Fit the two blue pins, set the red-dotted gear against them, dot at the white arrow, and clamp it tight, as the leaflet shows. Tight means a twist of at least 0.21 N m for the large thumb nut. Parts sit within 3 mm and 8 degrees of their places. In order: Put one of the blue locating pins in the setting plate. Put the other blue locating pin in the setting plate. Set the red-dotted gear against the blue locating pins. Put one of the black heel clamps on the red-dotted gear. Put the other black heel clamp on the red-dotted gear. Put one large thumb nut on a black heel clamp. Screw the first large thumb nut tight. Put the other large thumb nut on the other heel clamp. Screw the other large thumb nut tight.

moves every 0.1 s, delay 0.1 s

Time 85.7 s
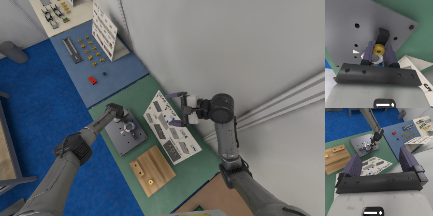C569 R507619295413547516487448585094e576655237 L430733319500600500585500553028e415635258

L500500500500552500500
L500500500500533500500
L500500500500513500500
hold
hold
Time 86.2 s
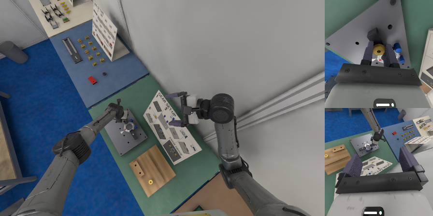C569 R507619295413547516487448585094e576655237 L430733319500600500600500495028e415634258

L501500500500500500510
L501500500500500500509
hold
hold
L499500500500496500500
L499500500500477500500
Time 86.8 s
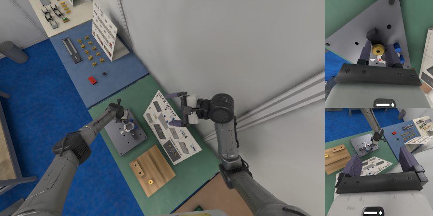C569 R507619295413547516487448585094e576655237 L430733319500600500600500495037e415634258

L499500500500456500500e500500500
L500500500500446500500
L500499500500444500500
L501500499500443500500
L500500500500443500500
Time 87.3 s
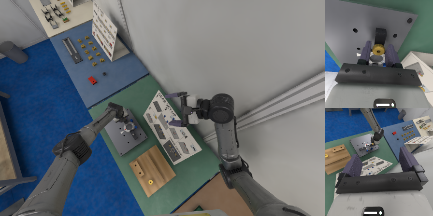C569 R507619295413547516487448585094e576655237 L430733319500600500571500570037e415635257

L500500501500444500500
L500500500499444500500
L500500500499444500500
L500501500500444500500
L500500499500443501500
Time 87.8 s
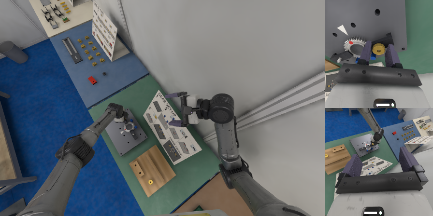C569 R507619295413547516487448585094e576655237 L430733319500600500477500597037e417638255

L500500499500443501500e502503497
L500500500500444500500
L500500500500444500500
L500500500500444500500
L500500501500444500500
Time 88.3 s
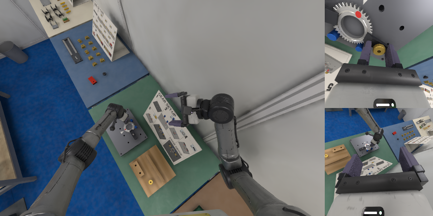C569 R507619295413547516487448585094e576655237 L430733319500600500405500530037e419640253

L500500500500443500500
L500500500500443500500
L500500500500444500500e504503498
L500500500500444501500
L500500500500444501500
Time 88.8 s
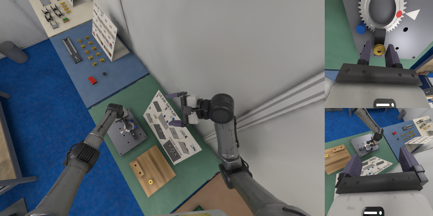C569 R507619295413547516487448585094e576655237 L430733319500600500425500434037e422642251

L501501500500444500500
L500500500500444500500
L500500500500443500500
L500500500500444500500
L500500500500444500500e505503497
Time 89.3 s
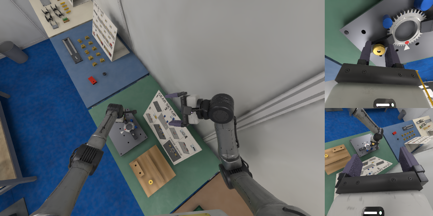C569 R507620295413547516487448585094e576655237 L430733319500600500518500402037e426644250

L500500500500444500500
L500500500500447501500
L501500499500466500500
L500500500500487500500
hold
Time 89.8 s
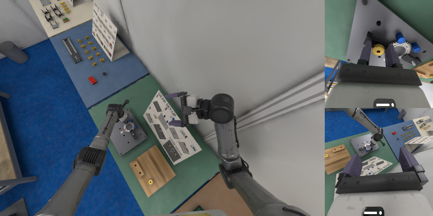C569 R507619295413547516487448585094e576655237 L430733319500600500584500445037e429645249

L500500501500500500463
hold
hold
hold
hold
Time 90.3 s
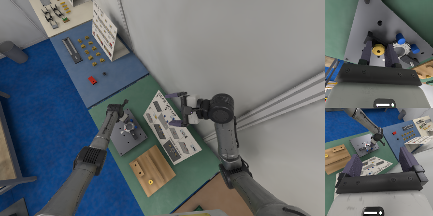C569 R507619295413547516487448585094e576655237 L430733319500600500584500446029e429645249

L501500500
L501500500500504500500
L501500500500523500500
L501500500500543500500
L501500500500554500500
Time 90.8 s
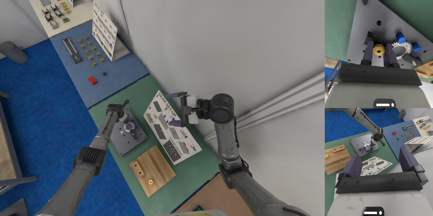C569 R507619295413547516487448585094e576655237 L430733319500600500570500429028e428645249

L501500500500555500500
L501500500500555500500e489496503
L501500500500556500500
L501500500500556500500
L501500500500555499500
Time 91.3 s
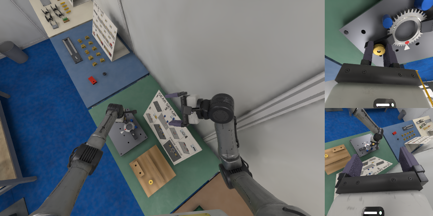C569 R507619295413547516487448585094e576655237 L430733319500600500477500403028e423643251

L501500500500555499500
L501500500500556500500
L501500500500556500500
L501500500500556500500
L501500500500555499500
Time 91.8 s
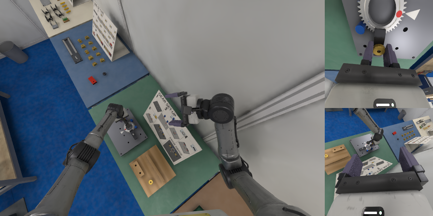C569 R507619295413547516487448585094e576655237 L430733319500600500405500468028e421641252

L501500500500555499500e493494505
L501500500500556500500
L501500500500556500500
L501500500500555500500
L500500500500555499500
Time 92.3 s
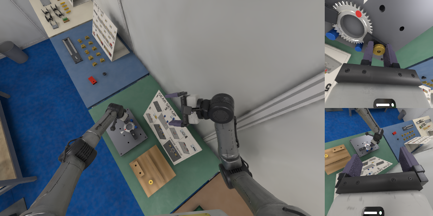C569 R507619295413547516487448585094e576655237 L430733319500600500423500563028e418638254

L500500500500556499500
L500500500500556500500
L500500500500555500500
L500500500500555500500
L500500500500556500500
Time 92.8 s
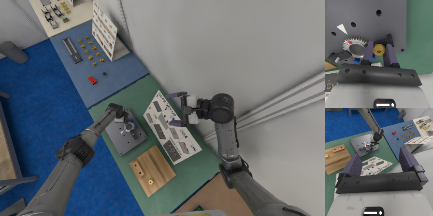C569 R507619295413547516487448585094e576655237 L430733319500600500512500599028e416636256

L500500500500556500500e497494506
L500500500500556500500
L500500500500556500500
L501500500500557500500
L500500500500554500500
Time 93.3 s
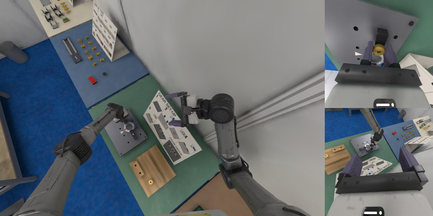C569 R507619295413547516487448585094e576655237 L430733319500600500590500543030e415634258

L500499501500534500500
L500499500500513500500
hold
hold
L500500500500501500500
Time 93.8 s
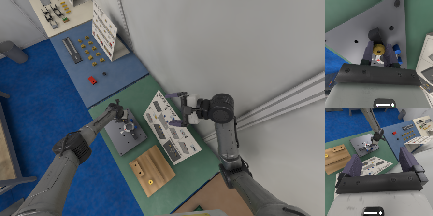C569 R507619295413547516487448584094e576655237 L430733319500600500600500504029e415634259

hold
L500500500500501500511
hold
hold
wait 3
L503494496500499500500
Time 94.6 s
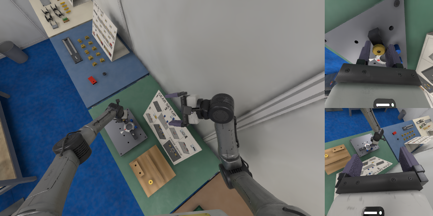C569 R507619295413547516487448585094e576655237 L430733319500600500600500504040e415634259

L507484487500497500500
L512482473500494500500
L519488460500489500500
L524495452499485500508
L526498449499484499500
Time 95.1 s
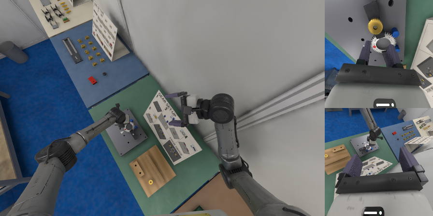C569 R507619295413547515487448585094e576655237 L438727304499600500598501518040e400634248

L525500450500484499500e486507475
L525501450500484500500e491508475
L525501450499484500500
L526502450499484500500
L525503451500484500500
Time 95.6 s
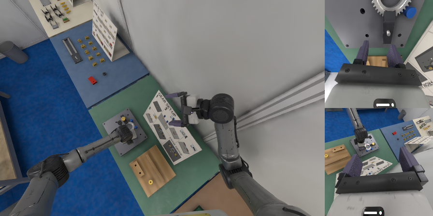C569 R507619295413547515487448585094e576655237 L451727278500600500589500546048e396639234

L525503451500484500500
L525503450500485500500
L525504451500485500500
L525504451500484500500
L525505451500484500500
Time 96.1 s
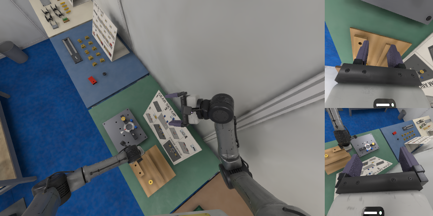C569 R507619295413547515487448585094e576655237 L464728252500600500572500569048e399646218

L525505451500484500500
L525506451500485500500
L524507452500485500500
L523509453500485500500
L520511459500487500500
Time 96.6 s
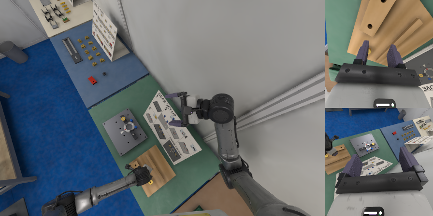C569 R507619295413547515487448585094e576655237 L477732226500600500550500587048e408652200

L516512469500491500500
L510510481500495500500
L504506492
hold
hold
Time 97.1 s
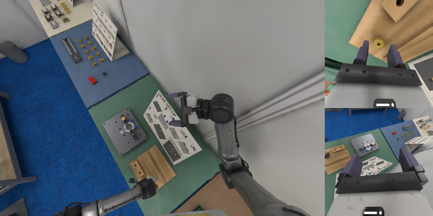C569 R507619295413547516487448585094e576655237 L482736217500600500542500591048e413654194

L500500500
hold
hold
L500507499
L500514499
L501516499
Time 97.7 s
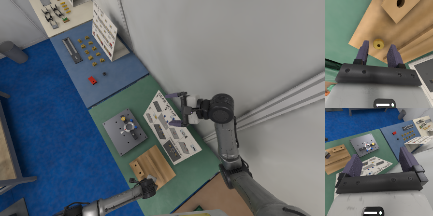C569 R507620295413547516487448585094e576655237 L482739217500600500542500591048e414654194

L500512500
L500507500
hold
hold
L500500500500500500460
L500500500500500500460
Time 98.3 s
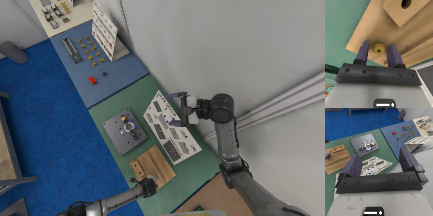C569 R507619295413547516487448585094e576655237 L482743217500600500542500591048e415655195

L500500500500500500460
hold
hold
L500500500500500500462
hold
hold
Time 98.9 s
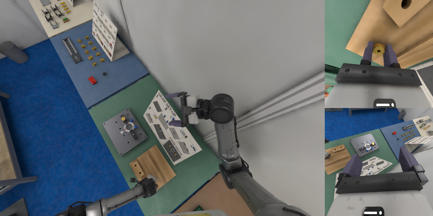C569 R507619295413547516487448585094e576655237 L482743217500600500542500591029e415655195

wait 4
L499488502500496500500
L498476505500490500500
L494472512500480500500
L492474519500472500500
L490478525500469500500
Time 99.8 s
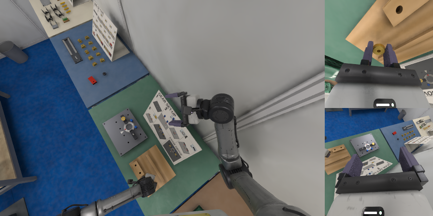C569 R507619295413547516487448585094e576655237 L480732222500600500517500599029e412653191

L488482528500469500500
L487486530500468500500
L486488531500468500500
L487490532500469500500
L487492532500469500500
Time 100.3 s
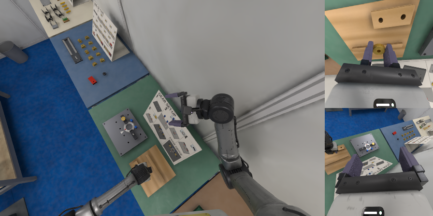C569 R507619295413547516487448585094e576655237 L473725237500600500460500592029e412653189

L487493533500468500500
L486494533500468501500
L486495533500469501500
L486496533500469500500
L486497533501468500500
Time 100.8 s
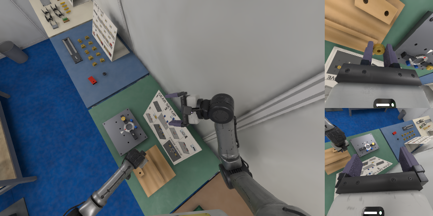C569 R507619295413547516487448585094e576655237 L466722255500600499416500554029e419655191

L486498533501468500500
L486499533500469501500
L486499533500469501500
L486500533500469500500
L486501532500469500500
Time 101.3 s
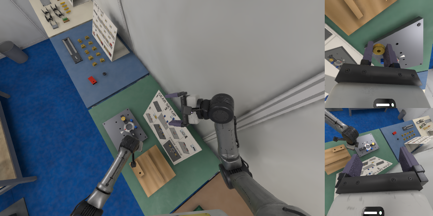C569 R507619295413547516487448585094e576655237 L458721272500600500400500499029e429658198

L486502533500469500500
L487503533500469500500
L487505532500470501500
L488507528500472501500
L491509520501481500500
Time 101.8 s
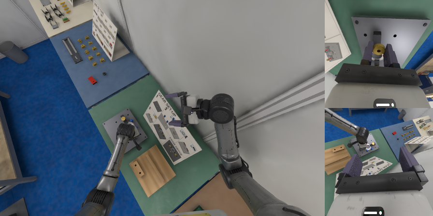C569 R507619295413547516487448584094e576655237 L451724289500600499416500446029e439659210

L495511511501492500500
L498508504500498501500
L500504502
hold
hold
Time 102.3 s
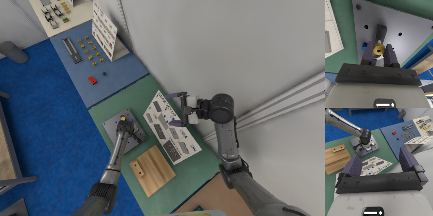C569 R507619295413547516487448585094e576655237 L450727292500600500420499440029e440659214

hold
L500502499
L499504499
L499506500
L500507501
L500507501
